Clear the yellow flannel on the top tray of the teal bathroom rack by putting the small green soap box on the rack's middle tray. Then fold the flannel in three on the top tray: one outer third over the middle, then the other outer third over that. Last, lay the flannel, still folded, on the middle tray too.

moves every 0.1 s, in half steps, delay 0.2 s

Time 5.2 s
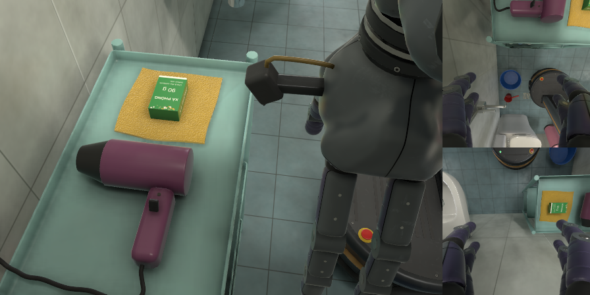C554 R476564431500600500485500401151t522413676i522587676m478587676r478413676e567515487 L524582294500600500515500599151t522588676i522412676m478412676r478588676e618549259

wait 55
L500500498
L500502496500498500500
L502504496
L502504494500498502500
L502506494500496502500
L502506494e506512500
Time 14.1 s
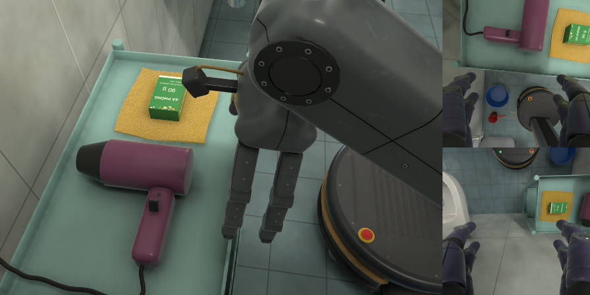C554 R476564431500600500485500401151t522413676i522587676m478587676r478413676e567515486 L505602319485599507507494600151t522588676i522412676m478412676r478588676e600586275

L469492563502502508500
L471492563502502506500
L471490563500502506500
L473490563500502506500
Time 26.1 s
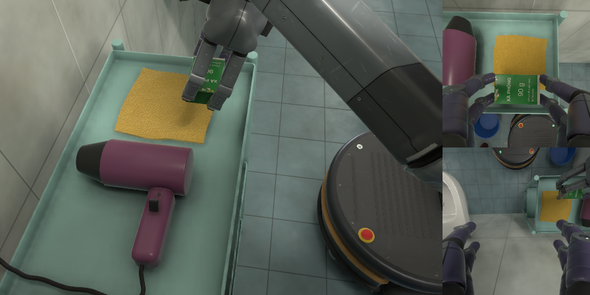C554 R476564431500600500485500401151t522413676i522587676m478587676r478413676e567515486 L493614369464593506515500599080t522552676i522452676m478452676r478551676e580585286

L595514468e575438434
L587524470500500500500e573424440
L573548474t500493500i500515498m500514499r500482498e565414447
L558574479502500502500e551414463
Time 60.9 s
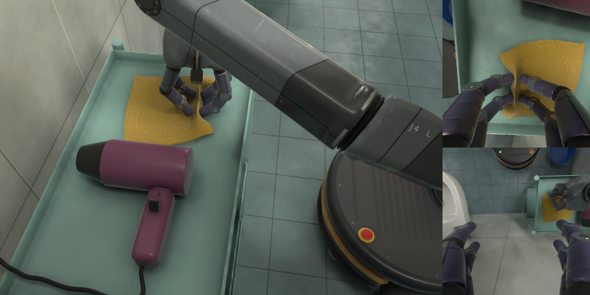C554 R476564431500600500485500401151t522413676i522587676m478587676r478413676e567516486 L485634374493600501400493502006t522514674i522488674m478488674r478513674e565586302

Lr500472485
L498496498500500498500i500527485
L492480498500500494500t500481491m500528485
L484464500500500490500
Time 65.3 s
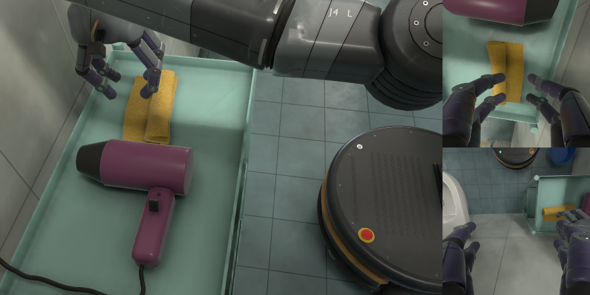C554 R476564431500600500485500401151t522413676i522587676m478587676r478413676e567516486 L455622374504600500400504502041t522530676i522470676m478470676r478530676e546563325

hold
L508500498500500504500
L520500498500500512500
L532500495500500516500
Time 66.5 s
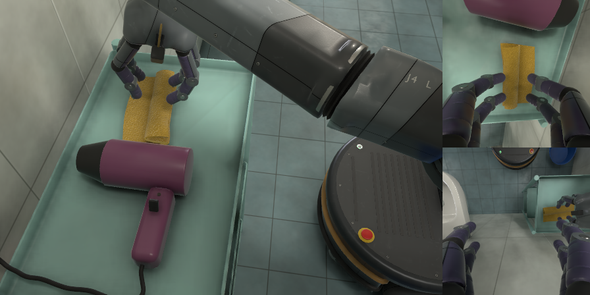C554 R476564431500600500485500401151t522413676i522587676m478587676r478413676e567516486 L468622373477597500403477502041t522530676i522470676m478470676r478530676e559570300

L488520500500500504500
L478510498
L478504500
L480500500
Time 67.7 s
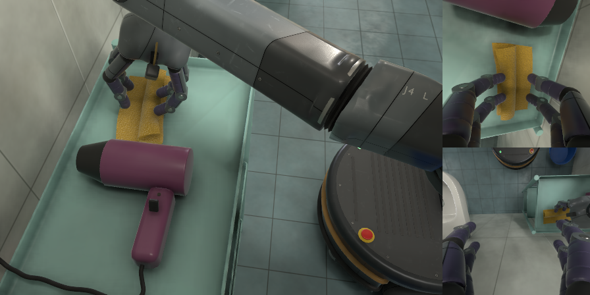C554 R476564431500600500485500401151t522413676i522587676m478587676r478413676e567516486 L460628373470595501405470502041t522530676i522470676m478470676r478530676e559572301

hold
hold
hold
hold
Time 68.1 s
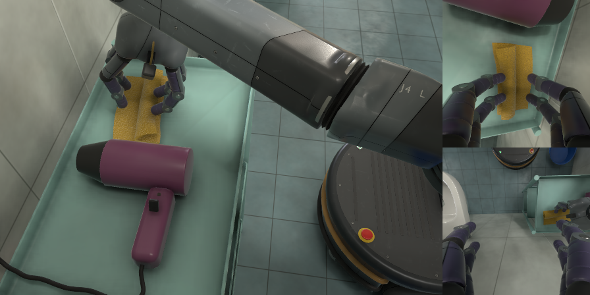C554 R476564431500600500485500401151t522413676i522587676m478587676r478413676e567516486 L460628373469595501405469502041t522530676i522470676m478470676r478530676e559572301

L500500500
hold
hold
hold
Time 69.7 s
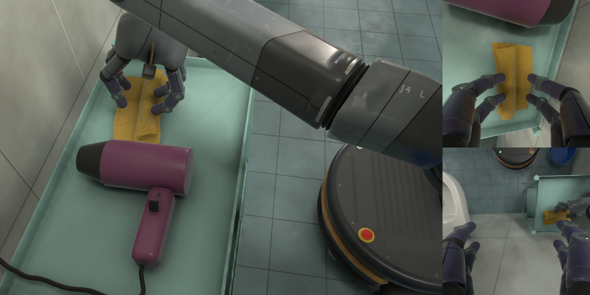C554 R476564431500600500485500401151t522413676i522587676m478587676r478413676e567516486 L460628373469595501405469502041t522530676i522470676m478470676r478530676e559572301

hold
hold
hold
hold
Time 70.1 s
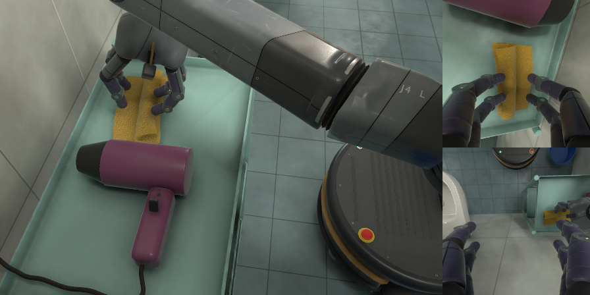C554 R476564431500600500485500401151t522413676i522587676m478587676r478413676e567516486 L460628373469595501405469502041t522530676i522470676m478470676r478530676e559572301

hold
hold
hold
hold
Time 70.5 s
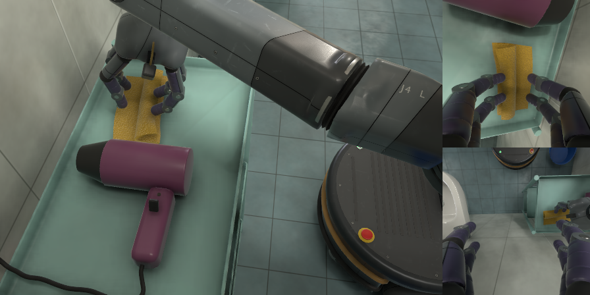C554 R476564431500600500485500401151t522413676i522587676m478587676r478413676e567516486 L460628373469595501405469502041t522530676i522470676m478470676r478530676e559572301

L496504500500500486500t500501500i500499500m500499500r500501500
L490506500499500472500t500502500i500498500m500498500r500502500
L488508500499500466500
L490508500499500468500t500502500i500498500m500497500r500502500
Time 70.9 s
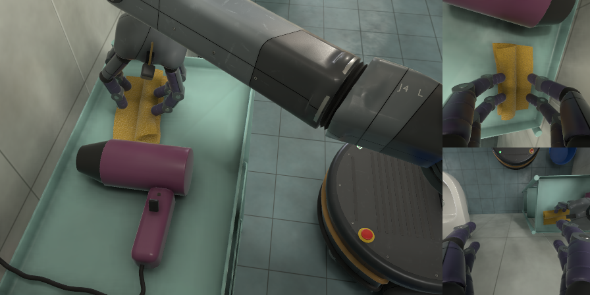C554 R476564431500600500485500401151t522413676i522587676m478587676r478413676e567516486 L460629373473596501404473502041t522530676i522470676m478470676r478530676e558571303

L492508500499500470500r500502500
L492506500499500470500t500502500i500498500r500502500
L494506502499500474500
L496506502500500478500m500499500
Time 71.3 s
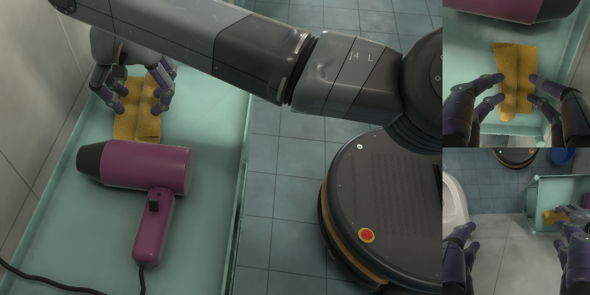C554 R475564431500600500485500401151t522413676i522587676m478587676r478413676e567516486 L458631373498600500400498502045t522532676i522468676m478468676r478532676e550569317

L496506500500500484500
L498504500498500490500
L500504500498500494500
Lr500501500
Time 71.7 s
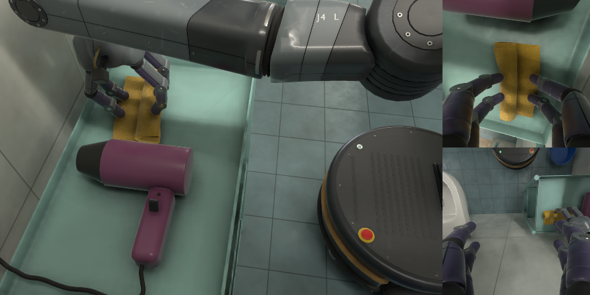C554 R475564431500600500485500401151t522413676i522587676m478587676r478413676e567516486 L458632373516599501401516502048t522533676i522466676m478466676r478533676e545564331

hold
hold
L504506498500500502500t499500500i500501500m500501500r500499500
L508506498
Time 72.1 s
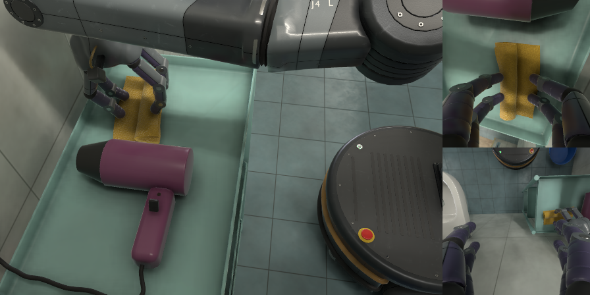C554 R476564431500600500485500401151t522413676i522587676m478587676r478413676e567516486 L457632373518598500402518502048t522533676i522466676m478466676r478533676e544563334

L508506498t500495499i500507499m500507499r500493499
L506506500t500490497i500514496m500514496r500486496
L506506500500500498500t500484496i500523493m500523493r500478494
L508504500500500496500t500484496i500522493m500522493r500478493
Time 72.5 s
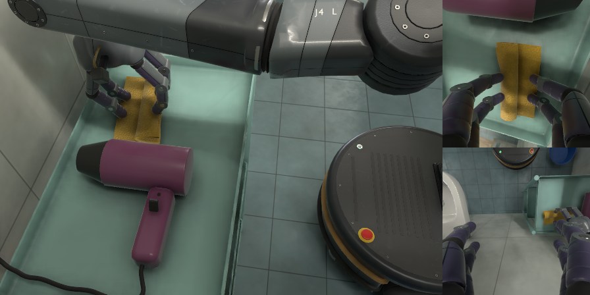C554 R476564431500600500485500401151t522413676i522587676m478587676r478413676e567516486 L458632373517599500401517502045t522532676i522468676m478468676r478532676e545564332

Li500514496m500514496r500487496
L506500500500500498500t500496500i500505500m500505500r500495500
L506500498500500496500t500502502i500497503m500498502r500500502
L506500498t500506503i500490505m500492504r500507503
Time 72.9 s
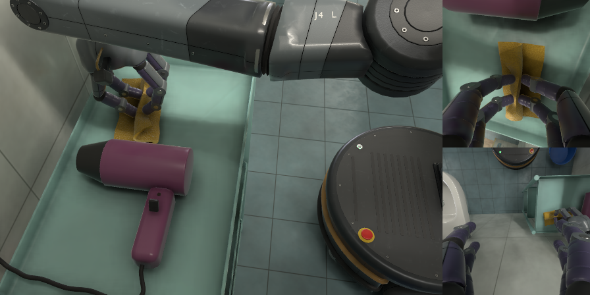C554 R476564431500600500485500401151t522413676i522587676m478587676r478413676e567516486 L460633373519598500402519502005t522515671i522490669m478489670r478512670e545565332

L506500500500500496500t500509503i500486505m500487505r500511504
L506500500i500487504m500488504r500512504
L504500500t500507502m500493502r500507502
Lt500506502r500505501
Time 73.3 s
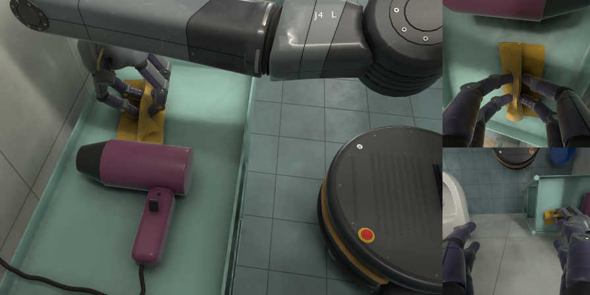C554 R476564431500600500485500401151t522413676i522587676m478587676r478413676e567516486 L461632373521598500402521502017t522519674i522483674m478482674r478518674e545565332

Lt501505502r500504501
Lt501505502r500504501
hold
hold
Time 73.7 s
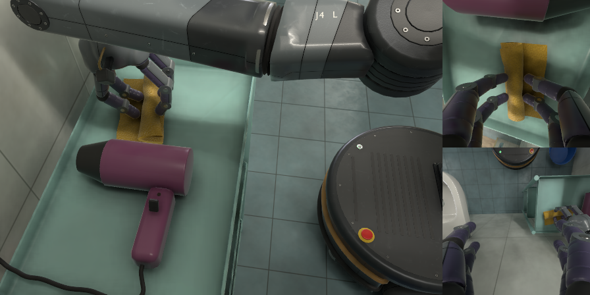C554 R476564431500600500485500401151t522413676i522587676m478587676r478413676e567516486 L462632373522598500402522502029t522524675i522475676m478476676r478524676e545565331

Lt500505501r500503501
hold
L500504500500500502500t500504501i500501500
L502500500500500508500
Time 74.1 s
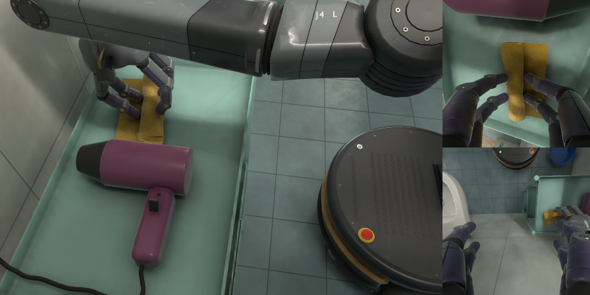C554 R476564431500600500485500401151t522413676i522587676m478587676r478413676e567516486 L462632373521598500402521502030t523525676i522475676m478476676r478525676e545565331

L508498500500500510500t499502501
L512500498502500506500r500501500
L516498500502500502500
L520500502t500499500r500498499
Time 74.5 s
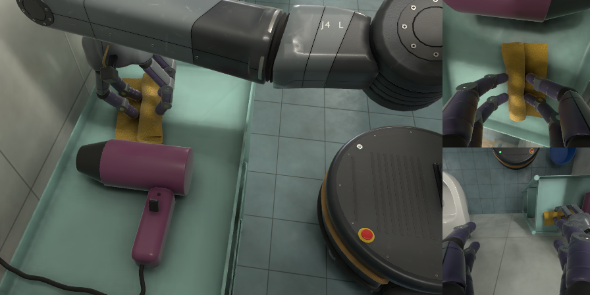C554 R475564431500600500485500401151t522413676i522587676m478587676r478413676e567516486 L462632373517599499401517502032t522527677i522476676m478476676r478527676e547567326

L522500502t500498500
L520500500r500498500
L518500500t500498500
L516500498
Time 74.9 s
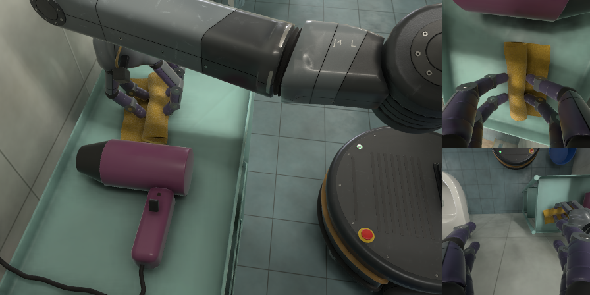C554 R475564431500600500485500401151t522413676i522587676m478587676r478413676e567516486 L466631373515599500401515502032t522527677i522476676m478476676r478526676e549569321

L512500500t500498499
hold
hold
hold
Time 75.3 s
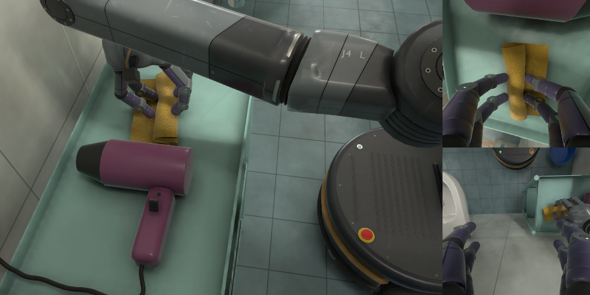C554 R476564431500600500485500401151t522413676i522587676m478587676r478413676e567516486 L470632372516599500401516502030t522525677i522476676m478476676r478525676e550570318

hold
Lt500501500
hold
hold
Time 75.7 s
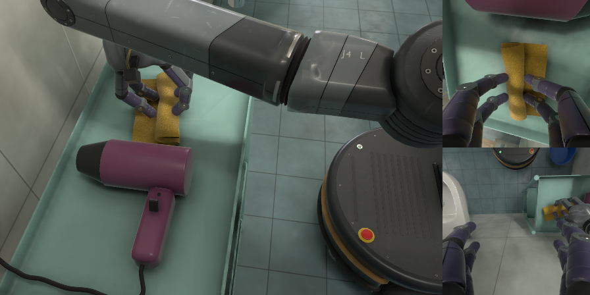C554 R475564431500600500485500401151t522413676i522587676m478587676r478413676e567516486 L470632373516599500401516502028t522524676i522476676m478476676r478525676e550570318

hold
hold
hold
hold
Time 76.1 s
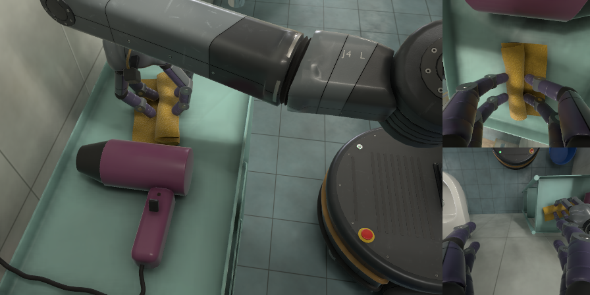C554 R476564431500600500485500401151t522413676i522587676m478587676r478413676e567516486 L470632373516599500401516502029t522525676i522476676m478476676r478525676e550570318

hold
hold
hold
hold
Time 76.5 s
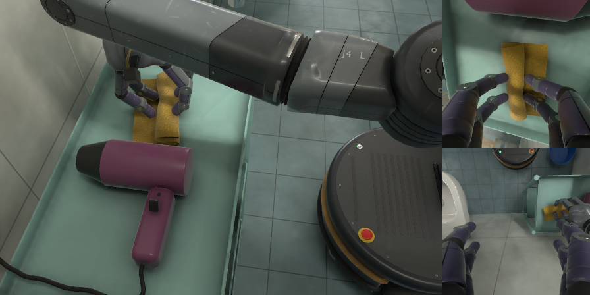C554 R476564431500600500485500401151t522413676i522587676m478587676r478413676e567516486 L470632373516599500401516502029t522525676i522476676m478476676r478525676e550570318

hold
hold
hold
hold
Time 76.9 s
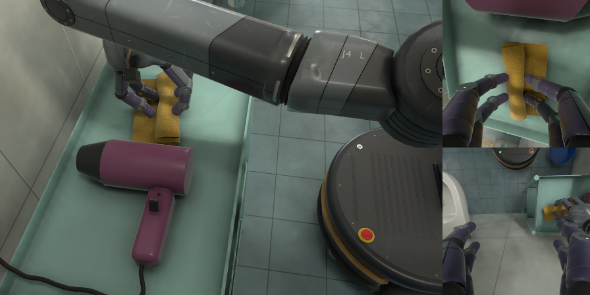C554 R476564431500600500485500401151t522413676i522587676m478587676r478413676e567516486 L470632373516599500401516502029t522525676i522476676m478476676r478525676e550570318

hold
hold
hold
hold
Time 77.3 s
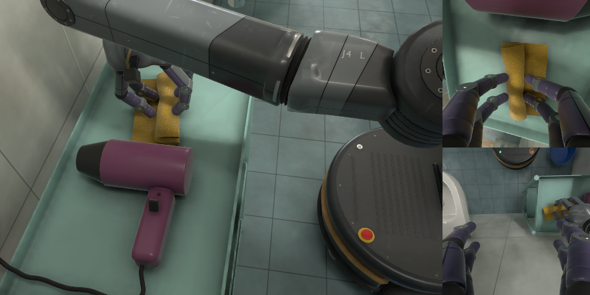C554 R476564431500600500485500401151t522413676i522587676m478587676r478413676e567516486 L470632373516599500401516502029t522525676i522476676m478476676r478525676e550570318

hold
hold
hold
hold
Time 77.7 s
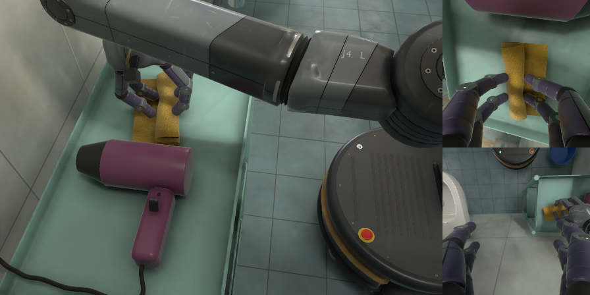C554 R476564431500600500485500401151t522413676i522587676m478587676r478413676e567516486 L470632373516599500401516502029t522525676i522476676m478476676r478525676e550570318

hold
hold
hold
hold
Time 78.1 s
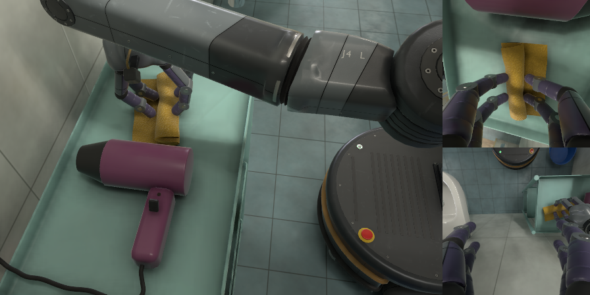C554 R476564431500600500485500401151t522413676i522587676m478587676r478413676e567516486 L470632373516599500401516502029t522525676i522476676m478476676r478525676e550570318

hold
hold
hold
hold
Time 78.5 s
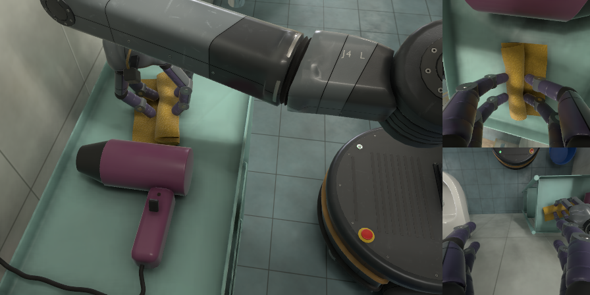C554 R476564431500600500485500401151t522413676i522587676m478587676r478413676e567516486 L470632373516599500401516502029t522525676i522476676m478476676r478525676e550570318

L500496500500490510500t500502500i500497500m500498500r500502500
L500496498498482518500t500504500i500495500m500495500r500504500
L500496498498486514500t500504500r500504500
L498498498500496506500t500503500i500496500m500496500r500504500
